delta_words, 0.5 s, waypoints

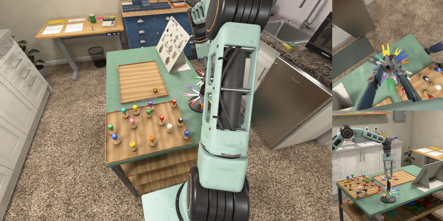R 215 462 642, 33 94 -2, -7 0 -100, 33. Base. Head -15 50. Camera 703, 0 77 64, 100 0 0

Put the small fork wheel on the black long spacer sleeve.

R down 9 close 6 B500500500 E500500
